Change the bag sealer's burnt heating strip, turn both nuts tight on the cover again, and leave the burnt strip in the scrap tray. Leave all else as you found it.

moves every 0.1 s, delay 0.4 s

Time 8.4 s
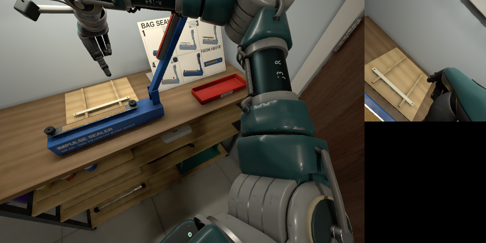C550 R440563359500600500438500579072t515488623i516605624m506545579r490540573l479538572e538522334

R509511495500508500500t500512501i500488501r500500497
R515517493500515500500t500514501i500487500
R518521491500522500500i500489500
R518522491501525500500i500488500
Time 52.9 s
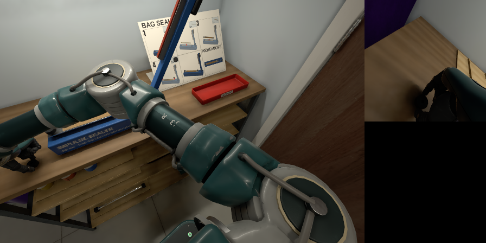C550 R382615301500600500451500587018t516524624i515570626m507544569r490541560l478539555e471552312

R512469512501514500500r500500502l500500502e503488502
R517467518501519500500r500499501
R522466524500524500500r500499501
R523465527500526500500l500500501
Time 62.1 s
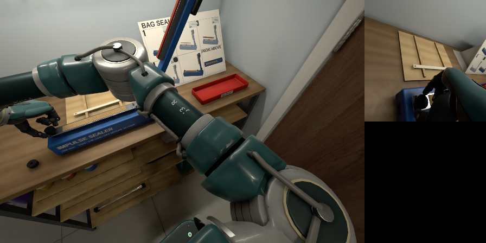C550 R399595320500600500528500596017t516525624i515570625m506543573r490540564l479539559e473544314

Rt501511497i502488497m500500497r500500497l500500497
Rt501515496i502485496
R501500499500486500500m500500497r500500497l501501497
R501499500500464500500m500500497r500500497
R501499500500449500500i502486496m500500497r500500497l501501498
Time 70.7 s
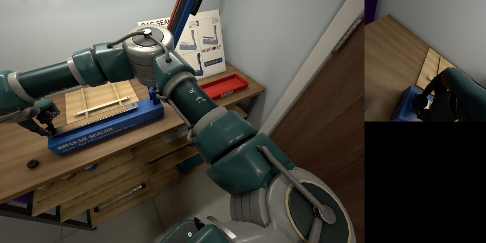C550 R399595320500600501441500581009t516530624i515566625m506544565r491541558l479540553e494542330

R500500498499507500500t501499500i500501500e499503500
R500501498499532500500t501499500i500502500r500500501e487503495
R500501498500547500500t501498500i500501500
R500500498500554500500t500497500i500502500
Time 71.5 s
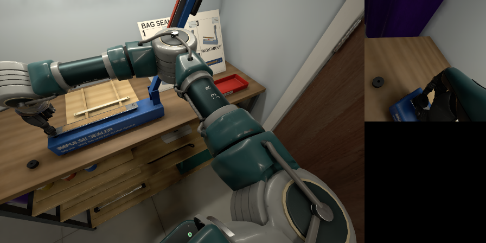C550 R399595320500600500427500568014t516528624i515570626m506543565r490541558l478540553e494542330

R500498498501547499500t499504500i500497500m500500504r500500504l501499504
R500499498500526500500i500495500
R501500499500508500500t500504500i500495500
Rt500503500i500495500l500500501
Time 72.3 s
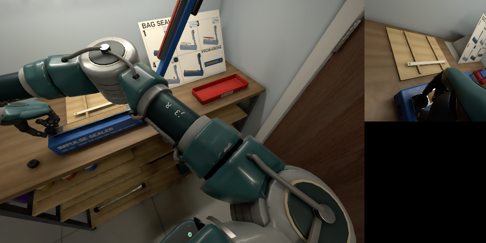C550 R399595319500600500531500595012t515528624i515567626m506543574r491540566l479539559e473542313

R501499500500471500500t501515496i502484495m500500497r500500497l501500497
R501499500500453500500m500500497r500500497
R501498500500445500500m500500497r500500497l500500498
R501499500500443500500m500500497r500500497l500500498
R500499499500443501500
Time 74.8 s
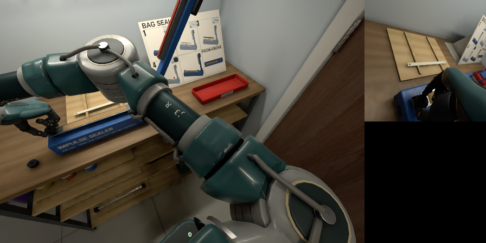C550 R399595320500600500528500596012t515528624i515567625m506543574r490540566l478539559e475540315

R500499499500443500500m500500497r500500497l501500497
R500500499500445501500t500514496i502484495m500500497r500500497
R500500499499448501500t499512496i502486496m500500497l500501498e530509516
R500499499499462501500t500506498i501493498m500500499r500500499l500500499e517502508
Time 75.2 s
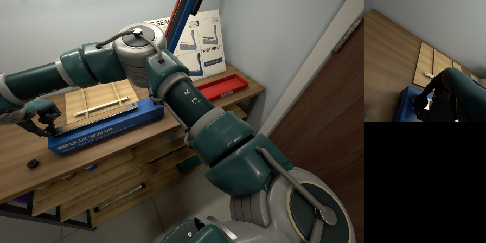C550 R399595320501600500446500584010t516530624i516565626m506543571r490540563l479539557e491539328

R500499499500484501500t500499500i500499500m500500502r500500502l500500501
R500500498500510500500t500499500i500501500r500500502e496503499
R500500498499534499500t500499500i500501500e483501493
R500500498499549500500t500498500i500501500
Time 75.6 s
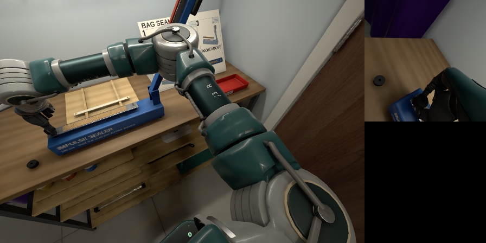C550 R399595320500600500404500528010t515530624i515566626m506544568r490540560l479540554e503542334

R500499498500555500500t500497500i500502499
R500499499501556500500t500496500i500502499
R500499499501556499500
R500500499501556499500t500504500i500496500m500500504r500500504l500500504
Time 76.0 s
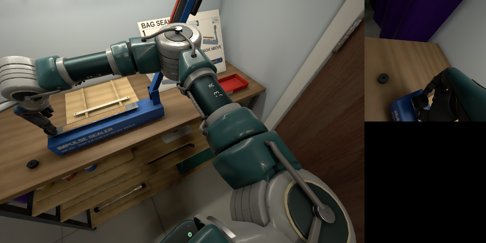C550 R399595320500600499416501554013t516528624i515569626m506544570r490540562l479539556e498541332

R499500498500557499500i500497500
R499500498500546499500i500496500
R500499498501524499500t501499500i500496500
R501499499501496500500t500501500i500499500
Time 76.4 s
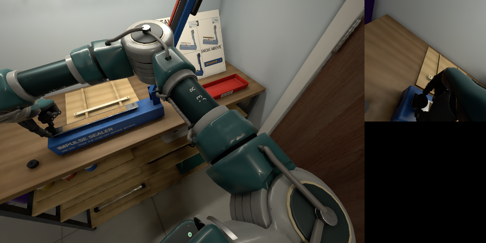C550 R399595320499600500491500600016t515525624i515570625m506543571r490540563l479539557e481539321

R502500500500469500500t501507498i501494498m500500499r500500499l500500499
R502500500500452500500t501514497i502488497m500500497r500500497l501500497
R502499500500445500500t501515496i502486496
R501499499500443500500t500515495m500500497r500500497l501501497
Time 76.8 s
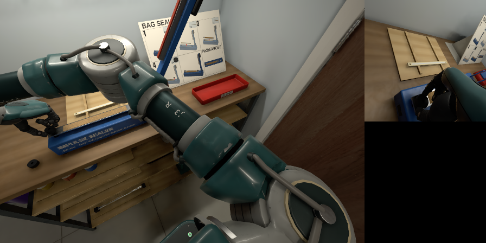C550 R399595320500600500531500595013t515527624i515567625m506543574r490540566l478539560e474541314

R500499499500442500500t500515496i502486496m500500497r500500497
R500499499500443500500m500500497r500500497l500500498
R500499499500446501500t500514496m500500497r500500497l500500498
R499499499500454501500e523508512
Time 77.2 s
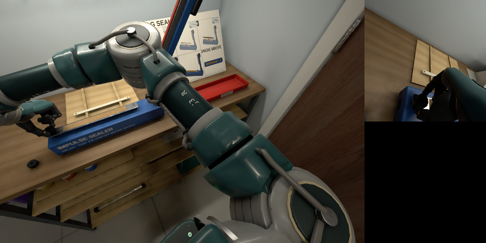C550 R399595320500600500463500593010t516530624i516566625m506544571r490540563l479540557e489538326

R499499499500472501500m500500497r500501497l500501498
R499499499
Rm500500497l500501498
Rt501514496m500501498r500501499
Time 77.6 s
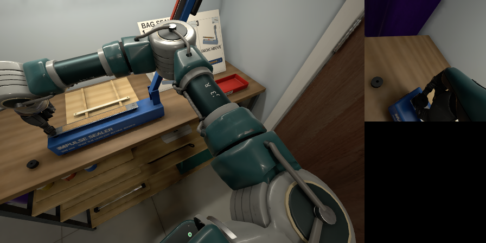C550 R399595320500600501408500539009t515531624i516567625m506544567r490540560l479540554e502542334

hold
hold
Rt502514496m500501499r499501499
R499500498
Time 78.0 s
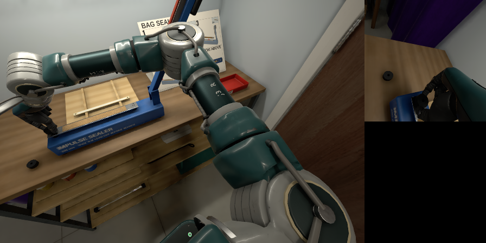C550 R399595320500600500403500524010t515530624i516566625m506545563r490542556l478542551e503542335

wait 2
R499499498500502500500t501510497i501490497
R499499498500507500500t500503499i500497499
R500500497500524500500t500499500i500501500e490501496
R500500497500541500500i500502500
R500500498500551500500t501498500i500502500
R500499499500554500500t501500500i501500500
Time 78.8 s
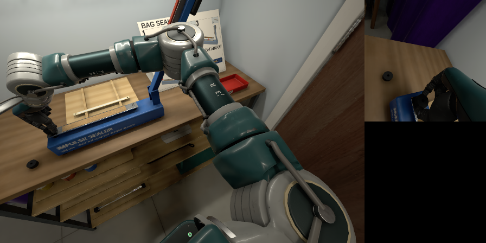C550 R399595320500600500403500526011t515529624i516566625m506545562r490542556l478542551e503542334

R500499499500556499500t501498500i500501500
R501500499501556499500t500501500i499502500m500498509r500498507l501498506
R500500499501556499500t500504500i499498500m500498511r500498509l501498508e456511467
R500499499501555499500t501510498i501491499m500499507r500499506l500499505
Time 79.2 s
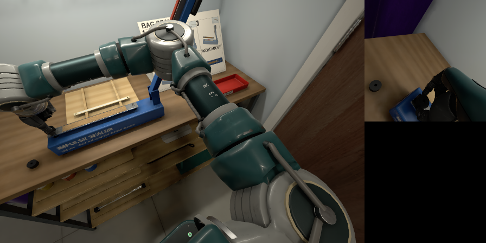C550 R399595320499600499434500575015t515527624i516569625m506545562r490542556l478542551e492539328

R500500498500538499500t502515496i502485497m500501498r500501498l500501499
R500500498501514500500t503515495m500500497r500500497
R501500499500484500500t504516496i502485496m500500497r500500497l501501498
R501499500500460500500t504515496m500500497r500501497l501501498
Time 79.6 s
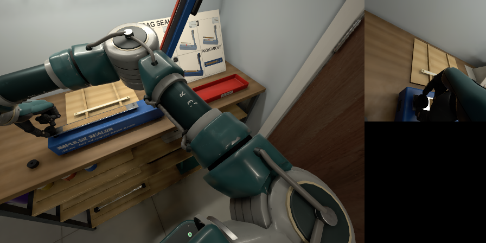C550 R399595320500600500509500600013t514528624i515569625m506543572r490540564l479539558e475541315

R501500500500448500500m500500497r500501497l500500498e538499534
R501500500500444500500i501485496m500500497r500501497l500500498
R500500500500443500500e543509532
R500500499500443500500i502486496m500501498r500501498l500501498
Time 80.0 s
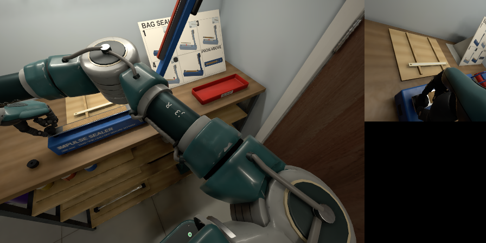C550 R399595320500600500514500599010t514530624i516567625m506544568r490540561l479541555e478540318

R499500499500445500500
R499500498500447500500t501515496m500501499e529509515
R499499498500462501500t501507498i501493498e518501508
R499499498500485501500t501500500i499500500m500499501r500500501l500499501
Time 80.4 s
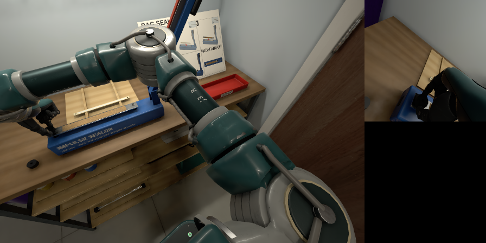C550 R399595320500600500437500578010t515530624i515567625m507544565r490542558l478541553e495543331

R499500498500512500500t500499500i499501500e496505499
R500500498499536500500t500499500i500502500
R500500498500550500500t501499500i500502500
R500499499501555500500t500497500i500503500
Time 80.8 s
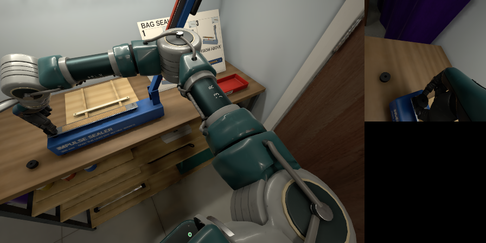C550 R399595320500600500403500526013t515528624i515567625m507545564r490542557l478542552e503544334

R500499499501557500500t500495500i500502500m500500504r500500502l501500502
R500499500501558500500m500500506
R500499499501557500500t500499500i500499500m500500506r500498506l501498503
R500499499501557499500m500500502l500498503
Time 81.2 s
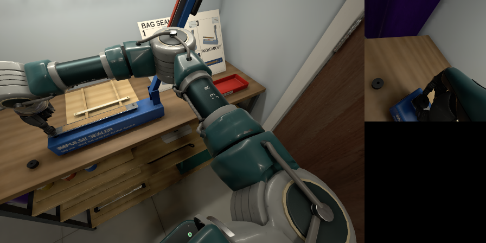C550 R399595319500600499429501570014t515527624i515570625m507544565r490542558l478541553e493542330

R501499499501545499500t500506500i500495500m500500504r500499505l500499505
Rr500500503
Rt500505500i501500500
Rt501502499i501496499l501500500
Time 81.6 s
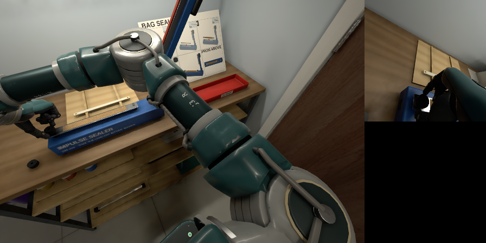C550 R399595320499600499513501599018t514523624i515571625m507543571r490540563l479539556e476542317

Rt501506498i501491498m500500498r500500498l501500498
Rt500505498i500493498m500500497r500500497l501500497
R500499499t500506499m500500497r500500497
R500499499500489500500i501494499m500500497r500500497l500500497
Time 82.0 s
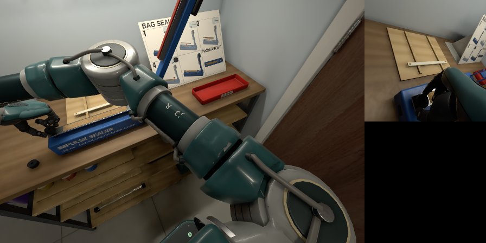C550 R399595319500600500531500595013t515528624i515568625m507543574r490540566l479539559e473543313

R501499500500467500500t500507499m500500497r500500497
R502499501500450500500i501492499m500500497r500500497l500500498
R502499501500444500500i501491498m500500497r500500497l501501498
R501500500500443500500t500510497i501491498m500500497l501501498
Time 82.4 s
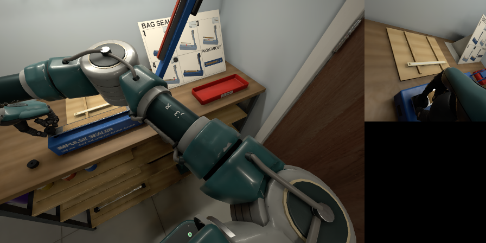C550 R399595319500600500526500597012t515529624i515568625m507543570r490540562l479539556e474543314

R500500500500443501500t500512497i502490498m500500497r500501498l500501498
R500499500500444501500t500513496i502488497m500500497
R500499499500447501500t500514496i502486496m500501498r499501498l500501499e531509517
R499499499500456501500t500510498i501490498r500500499e521503510
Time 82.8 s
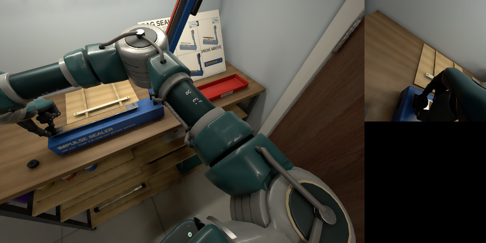C550 R399595320501600500451500587012t516528624i515566625m507544566r491540559l479540553e490540327

Rt500502500i501498500m500500501r500500501l500500501
R500499499499502500500t500499500i500501500l500499501e499502500
R500500499499527500500t500498500i500501500e489504496
R500501499500545500500t500498500i500502500
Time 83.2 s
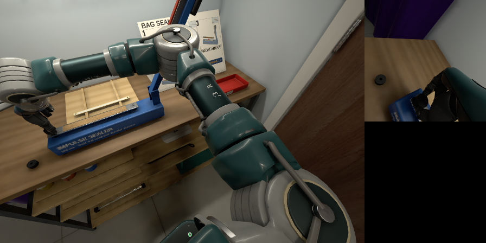C550 R399595320500600501405500531011t515529624i515567625m507544563r490541557l479541552e502543334

R500500498500553500500t500497500i500502500
R500499498501556500500m500499503r500500502l500500502
R500500499501557500500m500500506r500500503l501498503
R500500499501557499500t500504500i500495500m499500509r500500507l501499506
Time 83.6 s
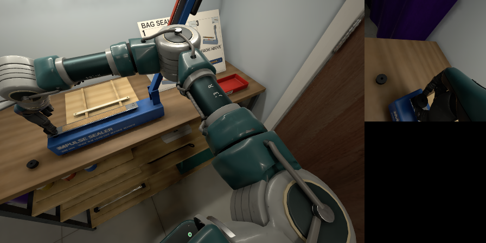C550 R399595320500600499418500557014t516527624i515568626m507544564r490541558l478540553e499542332

R500499499500556499500t500505500i500494500
R500499498500551499500t500501500i500498500
R500500498501531500500t501505499i501496499m500501500r499500500
R500500499501506500500t502511497i501491497m500500497r500500497l500500498
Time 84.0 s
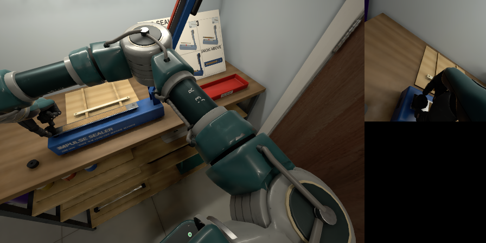C550 R399595320499600500485500599016t515525624i515569626m507543571r490540562l479539557e483540322

R501500500500477499500t502515495i502486495r500500497
R501500500500456499500m500500497r500500497l501500497
R501499500500446500500t501516496i502485496m500500497r500500497
R501499499500443500500t501516496i502486496m500500497l501501498
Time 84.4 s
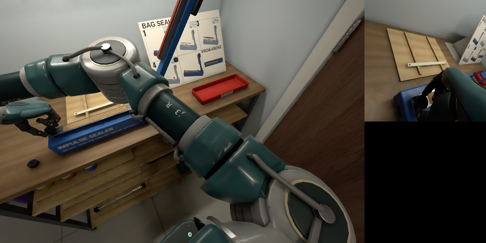C550 R399595320500600500525500597012t514527624i515565625m506544572r490541564l479539558e473542314

R501499499500442500500m500500497r500500497l500500498
R500499499500443501500t500515496m500500497l500500498
R500499499499446501500i503485495m500500497r500501497l500500498
R500499499499450501500t499512497i502487496r500500498e526510514
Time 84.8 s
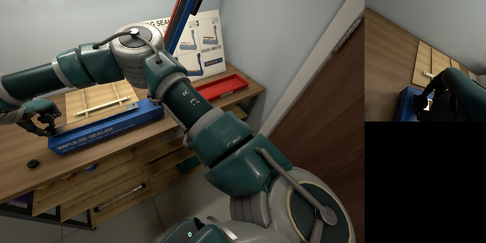C550 R399595320501600500459500591011t515528624i515565625m506544569r490540561l479539556e488539326

R499499499500468501500t500505499i501494499m500500501r499500500
R499499499500492501500t500499500i500499500r500500502l500500501
R500500498499518500500t500499500i500501500e492501497
R501500498499539500500t500498500i500501500r500500501e482498492
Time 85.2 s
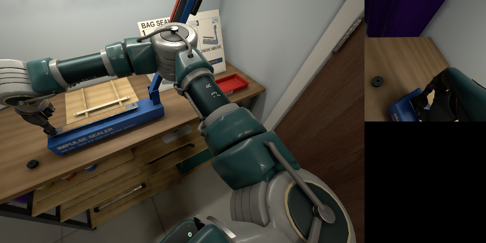C550 R399595320500600500406500535010t516530624i515566625m506544565r490541558l479540553e502542334

R500500498500551500500t500498500i500501500
R500499498500555500500t501497500i500502500
R500500499500557499500t500497500m500500501l501500501
R500500499501557499500t500499500i500501500m500500502r500500502l501499502e455494467
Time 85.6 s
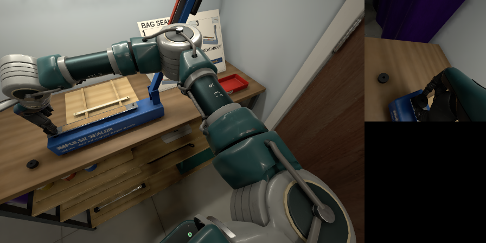C550 R399595320500600499414500551013t515527624i515568625m506544567r490541560l479540554e500542333

R499499498501557499500m500500505r500499503l500499504
R499498498501556500500i500499500m500500507r500500506l500500505e457515465
R500500498500540499500t499504500i500495500m500500505
hold
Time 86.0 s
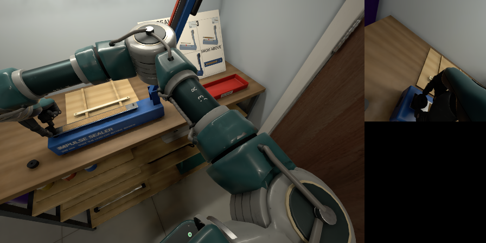C550 R399595320499600499477501597017t516524624i515570625m506544568r490540560l479539555e484539323

Rt500504500i500495500
Ri500496499l500500499
Rt501509498i501490497m500500497r500500497l500500497
Rt501515495i502485495
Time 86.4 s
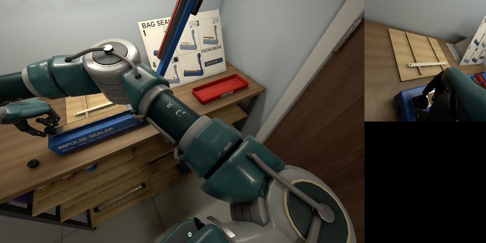C550 R399595320500600500531500595014t515526624i515567626m506543574r490540566l479539560e473543313

Ri502486496m500500497r500500497l501500497
Rt501516496i502485496m500500497r500500497
R501499500m500500497r500500497l501501498
R502499500t501513497i502488497m500500497r500500497l500501498
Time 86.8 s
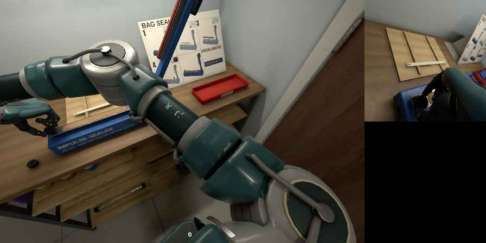C550 R399595320500600500531500595012t515527624i515565625m506544571r490540563l479539557e473543313

Rt501508498i501493498m500500497r500500497l500500498
Ri500495498m500500497l500500498
Rm500500497r500501498l500501498
Rt500509498i501494498m500501498
R501499500501494500500t500511498i501491498
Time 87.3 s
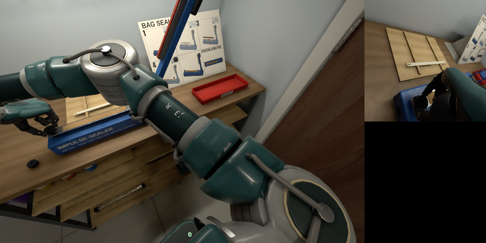C550 R399595320500600500531500595012t515527624i516564625m507544568r490540560l479540554e473543313

R501499500500473500500t500513497i501489497m500501499r499501499l500501499
R501499499500454500500t501514497i502488497
R502499500500445500500t500515496i502486496m500500499
R502499500500443500500t499516496i502485496r500501499
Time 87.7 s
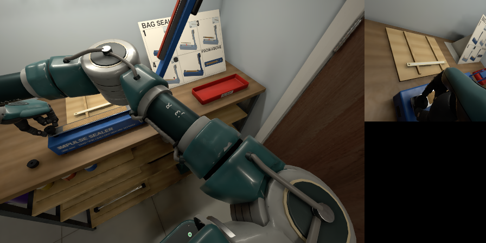C550 R399595320500600500531500595013t515527624i515565625m507544564r491541558l479541552e474543314

R501499499500442501500
R501500499500443501500r500501499
R501500500500446501500t497514495
R501500500500451501500t497510497i502487497e525502512
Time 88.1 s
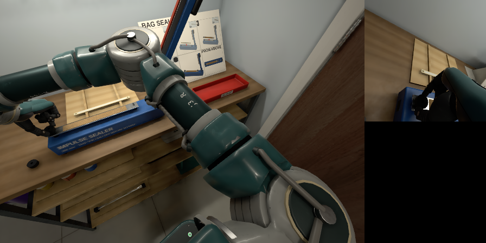C550 R399595320501600500467500594011t518528624i515565625m507545563r490542557l478542551e488540326

R501499500500470501500t499504499i501495499
R501499500500493501500t500499501i500500499
R501500499499518500500t500498500i500500499e493503498
R501500498500538499500t500498500i500501500
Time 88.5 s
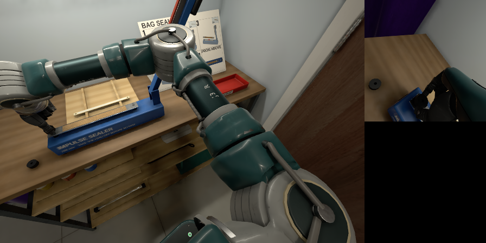C550 R399595320500600500410500543011t518530624i515566626m507545563r490543556l478542551e502543334

R500500497500550500500t500497500i500501500
R499499496500554500500t500498500
R499500498500556500500t499497500i500502500m500499502r500499502l500499501
R499500498501556499500t497501500i500499500m499499511r500497510l501497507
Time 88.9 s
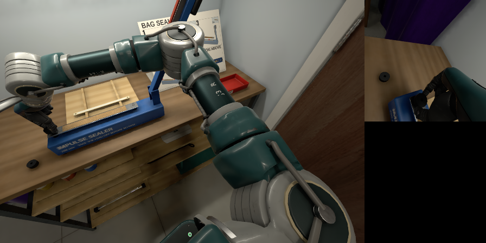C550 R399595321500600500410500544013t518528624i515568625m507545563r490543556l478542551e500541333

R499500498501556499500l501497508
R499499497501556499500t499507499i501494499m500500506r500499505l501499505
R500499497501540500500t502512497i502489497m500501499r500501498l500501499
R500500498t503517496i502485496m500500497r500500497l501500497
